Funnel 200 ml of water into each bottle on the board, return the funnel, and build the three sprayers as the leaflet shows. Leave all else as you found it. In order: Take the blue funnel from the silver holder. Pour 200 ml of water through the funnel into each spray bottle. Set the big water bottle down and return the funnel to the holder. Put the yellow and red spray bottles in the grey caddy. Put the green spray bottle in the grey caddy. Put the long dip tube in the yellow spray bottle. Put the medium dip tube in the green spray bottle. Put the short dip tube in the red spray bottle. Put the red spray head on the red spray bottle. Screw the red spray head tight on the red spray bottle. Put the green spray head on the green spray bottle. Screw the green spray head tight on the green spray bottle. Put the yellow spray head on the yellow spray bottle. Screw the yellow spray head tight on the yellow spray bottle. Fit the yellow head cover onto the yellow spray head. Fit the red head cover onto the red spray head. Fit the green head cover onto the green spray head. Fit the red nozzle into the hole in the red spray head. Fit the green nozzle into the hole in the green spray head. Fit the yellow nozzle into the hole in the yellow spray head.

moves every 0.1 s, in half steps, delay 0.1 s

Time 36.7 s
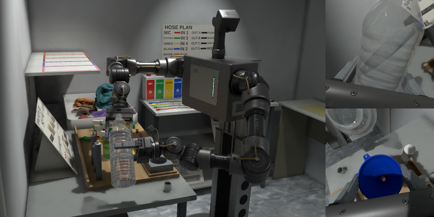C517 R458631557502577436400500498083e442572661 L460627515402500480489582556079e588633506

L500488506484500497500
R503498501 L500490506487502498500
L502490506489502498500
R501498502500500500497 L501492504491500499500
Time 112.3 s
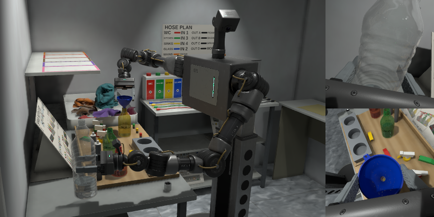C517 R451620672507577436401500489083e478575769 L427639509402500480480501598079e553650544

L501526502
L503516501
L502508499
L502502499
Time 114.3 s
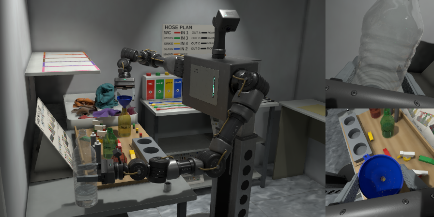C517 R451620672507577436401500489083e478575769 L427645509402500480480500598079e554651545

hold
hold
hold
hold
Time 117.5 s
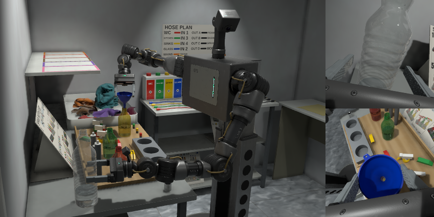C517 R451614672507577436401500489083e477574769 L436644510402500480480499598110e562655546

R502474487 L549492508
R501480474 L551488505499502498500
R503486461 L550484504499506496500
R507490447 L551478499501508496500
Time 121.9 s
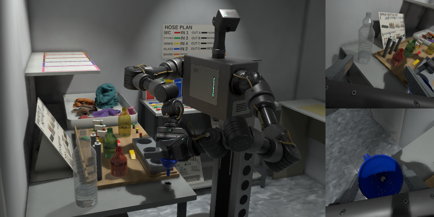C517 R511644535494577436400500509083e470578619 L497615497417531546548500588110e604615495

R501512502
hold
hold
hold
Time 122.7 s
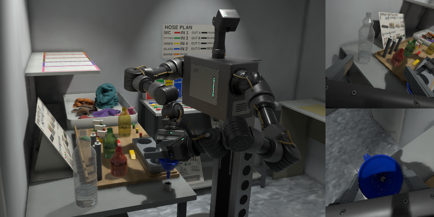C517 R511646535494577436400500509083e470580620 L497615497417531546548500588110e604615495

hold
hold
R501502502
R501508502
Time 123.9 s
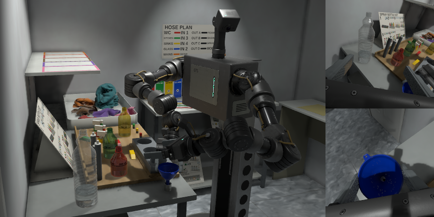C517 R511656535494577436401500510083e470587620 L497615497417531546548500588110e604615495

R499510503
R501510502
R501508502
hold
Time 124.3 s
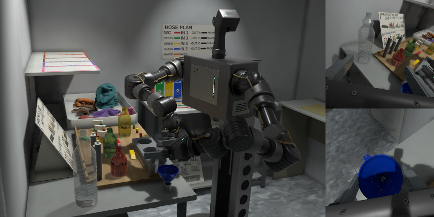C517 R511659535493577436401500510083e470589620 L497615497417531546548500588110e604615495

hold
R500500500
hold
hold
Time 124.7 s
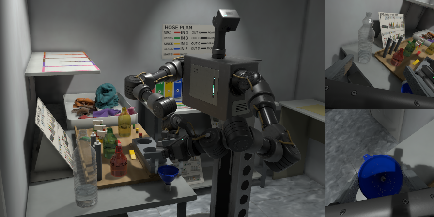C517 R511659535493577436401500510083e470589620 L497615497417531546548500588110e604615495

hold
R501500502500500500527
hold
hold
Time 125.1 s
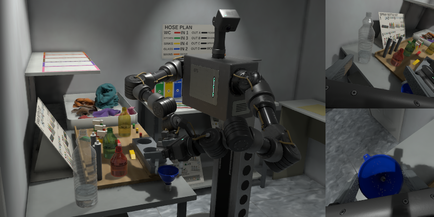C517 R511659535493577436401500510083e470589620 L497615497417531546548500588110e604615495

hold
hold
hold
hold
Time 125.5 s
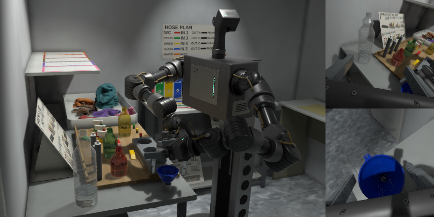C517 R511659535493577436401500510110e470589620 L497615497417531546548500588110e604615495

hold
hold
hold
hold
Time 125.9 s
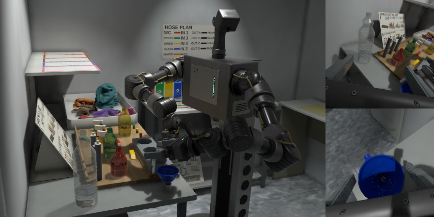C517 R511659535493577436401500510110e470589620 L497615497417531546548500588110e604615495

R501496502
R499492504
R501484510
R503476514
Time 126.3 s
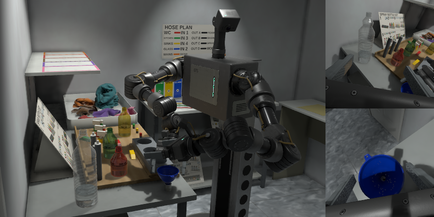C517 R511658535493577436401500510110e470589620 L497615497417531546548500588110e604615495

R502466518
R502458523
R503452527
R502450529502500499500
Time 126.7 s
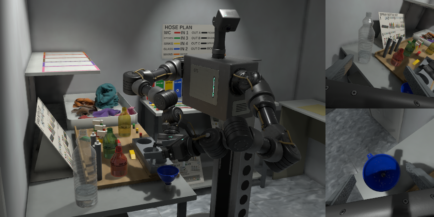C517 R511650540493577436401500510110e467583622 L497615497417531546548500588110e604615495

R493452534504500499500
R483456542506500500497
R473460550508502499500e473450526
R465460557508502499497 Le500502500
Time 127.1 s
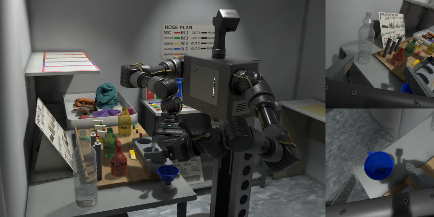C517 R509641547494578438401500510107e465577624 L497615497417531546548500588110e604615495

R458464561510502499497
R457470564513502500500
R454466561515502499497
R457472564514502497497e471446550
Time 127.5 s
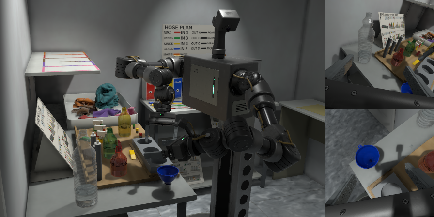C517 R501634559493582444401500512107e458568632 L497615497417531546548500588110e604616495

R453470565514502497497e471444557
R450466569515502499500e475438562
R451468570515502499497e476448564
R454472569514502497500e478458563
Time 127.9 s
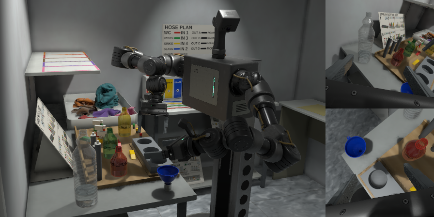C517 R491628572493587452401500513098e452557643 L497615497417531546548500588110e604616495

R457476570514504497497e478462565 L498498505499500498500
R456480573514504497500e484452569 L493500511497500497497
R456482575512502498497e487456572 L488500521495500493500e494488494
R458484574512502498500 L483500531494500489492e492478490
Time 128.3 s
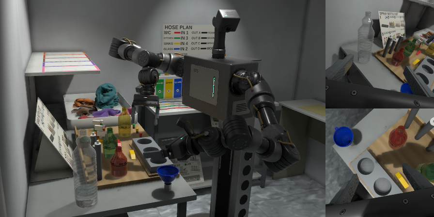C517 R482623587494591460401500516092e448548657 L496615498417533545548500588108e603616495

R459486576512502498497 L477498542490502484493e477476489
R459486576512504498500 L471498550490502482492e464470487
R460486578512504498497 L466498559486504479500e457458486
R462484577512504498500e496478573 L465496563486502477493e450446484
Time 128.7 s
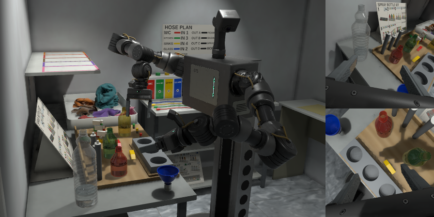C517 R474620602494594467402500518086e445544672 L491615507422544544549500587094e599611492

R463486577512502498497e501478574 L466496565486502477500e442442486
R464486578512502498500e503482573 L466496567486504477494e435438491
R462488579512502498497e508476576 L464496568485504476500e426434494
R462490579512504498500e511474573 L464496568487502475493e420430501
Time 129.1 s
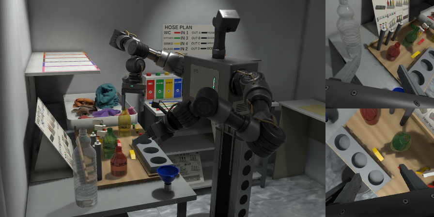C517 R466617618495597475402500519080e444540687 L484614520431560541551501586081e588600490

R465492580512504498497e510484571 L466500567487502475500e420428507
R469494581512504498500e511490568 L469502562486504477495e420426513
R474498581510502499497e513494567 L468508560486504477500e420428520
R475500581510502499500e516492569 L466514559486504477496e417430529
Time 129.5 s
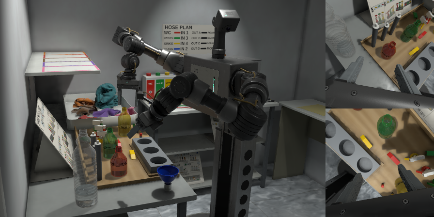C517 R459616634496598483402500522074e446537702 L477614533443575535553500585069e572585491

R478504582510504499497e520494567 L465524557486504477500e419434535
R479508584509504497500e523492566 L465532552486504479496e421440541
R482510587509504497497e522500569 L467538552486502479500e423444546
R482510587508502499500e518512568 L467542552486502479497e423446553
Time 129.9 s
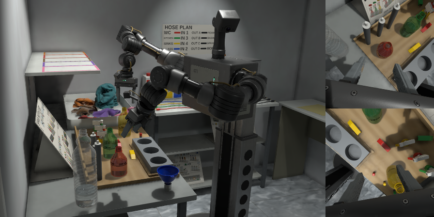C517 R454617653498599489403501524068e451535720 L469621545458586528555500583061e552569500

R485512584508502499497e518516564 L469544549487504481500e425450558
R484514576508502499500e521508554 L469540545488504483497e430464561
R488518563508504497497e517508543 L475538538488502485500
R493522551e510516535 L478538533490502489500
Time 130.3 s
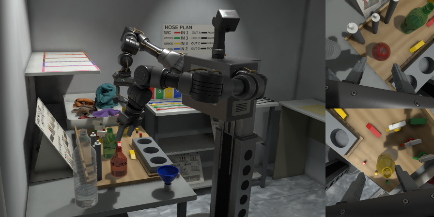C517 R451620667499600494403500525062e454538730 L463628554469593522557500582055e540563509

R494526536504502499497e502520525 L481538524493502492500
R494532525504500501500e498522511 L483538519496502495500
R496534512503500501496 L488536513499500496500
R499534503 L490532508
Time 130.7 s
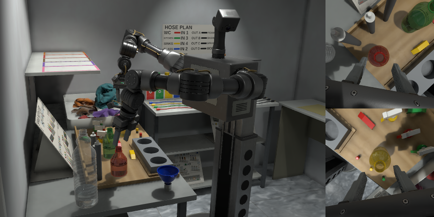C517 R450626674499600497404500526055e455542735 L459636559475595518558500581055e531564518

R502534499 L493530505
R502532499 L495528504
R500528500 L495524504
R500522500 L495518504
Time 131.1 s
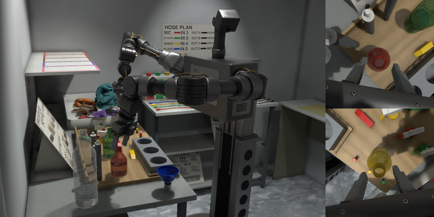C517 R450632674499600497404500527055e453546735 L458642560475595518558500581055e529568519

R500514500 L497512503
R501508497 L499508503
R501504497
hold
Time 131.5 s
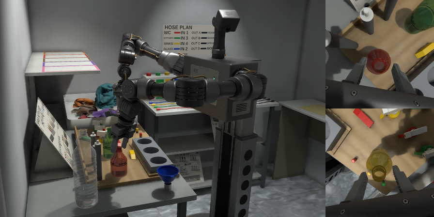C517 R450635674499600497404500527055e452548734 L457645561475595518558500581055e528570520

hold
R500500500500500500494 L500500500500500500494
hold
R500500500500500500494
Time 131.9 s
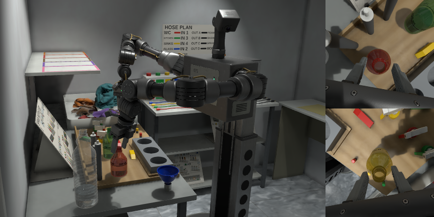C517 R450636674499600497404500527049e452548734 L457645560475595518558500581055e528570520

L502500499500500500494
R500500500500500500494
L500498500500500500494
R500498500500500500494
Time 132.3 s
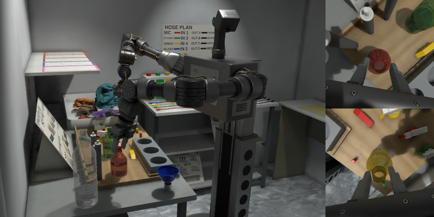C517 R450636674499600497404500526038e452548734 L457645560475595518558500581039e528570520

L500500500500500500494
R500500500500500500494
L500500500500500500494
R500500500500500500494
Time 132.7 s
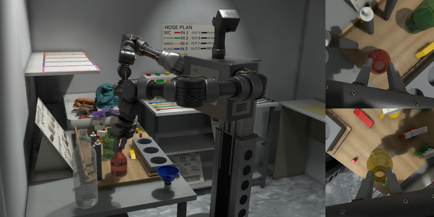C517 R450635674499600497404500526027e452548734 L457645560475595518558500582027e528570520

L500500500500500500494
hold
hold
hold
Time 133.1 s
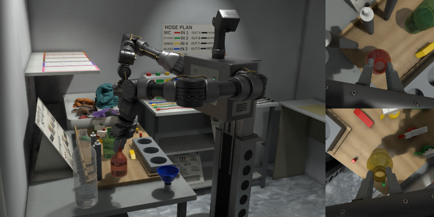C517 R450635674499600496404500526027e452548734 L457645560475595518558500582027e528570520

hold
R500498500 L500498500
R500494500 L500496500
R501490502 L500490500
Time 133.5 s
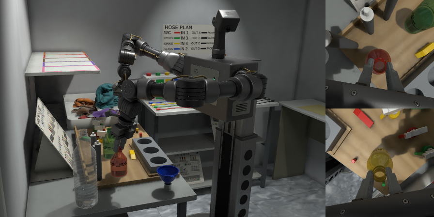C517 R450635674499600497404500527027e452548734 L457645560475595518558500582027e528570520

R501484502 L500486500
R503478501 L503480501
R502474499 L503476501
R503468497 L503470501
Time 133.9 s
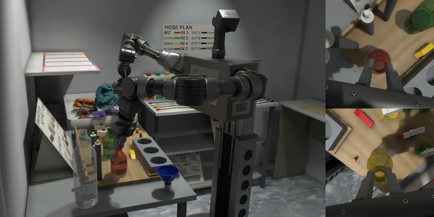C517 R450632674499600497404500526027e453547735 L457642561475595518558500582027e528569520

R504466494e507474495 L504468501
R508466487e506470487 L507468502
R512470481 L511470502
R519472476 L519472506e512472492
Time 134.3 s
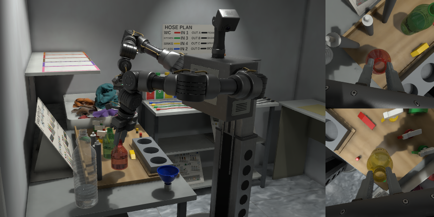C517 R451625672499600497404500527027e454541733 L458636561475595518558500582027e529564520

R522472473 L526472508e516462490
R524476466 L533476510e519468487
R527482461 L537478510
R529486456 L540480511
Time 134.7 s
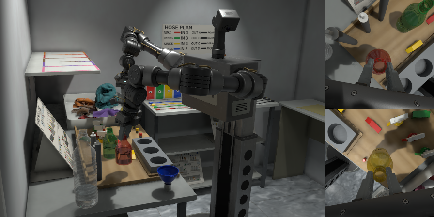C517 R456621665499600497404500526027e454536727 L464631563475595518558500582027e532559517

R533490455 L542486511
R532492453 L545490514
R531494455 L546492516
R531496455e497476444 L546494518
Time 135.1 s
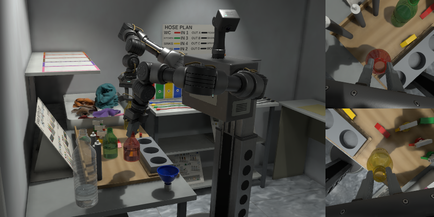C517 R461619657499600497404500527027e452532719 L472629565475595518558500582027e535558515

R532496457 L546498516
R532498457 L548498515e518482490
R533498456 L548500515e518472491
R533500456 L546498516e516476492
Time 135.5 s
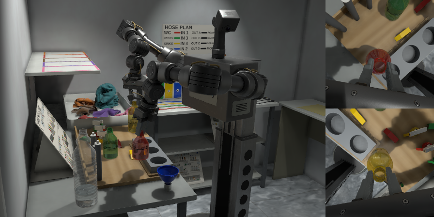C517 R468619647499600497404500527027e452527704 L482629569475595518558500582027e540555511

R533500455 L545498514e514488491
R531498455 L545498514e512494492
R528496454 L546500516e511494494
R529498456 L542500517
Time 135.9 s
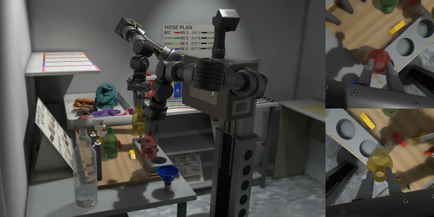C517 R474619639499600497404500527027e452525695 L490629571475595518558500582027e542553510

R528500460 L538502516
R525504468 L532504512
R520508474 L529508509
R516510479 L521510505
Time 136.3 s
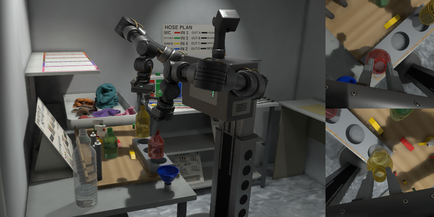C517 R479620632499600497404500526026e453524684 L498630574475595518558500582027e543553509

R512510485 L512510504
R508510493 L505510502
R504508499 L503510501
R503506501
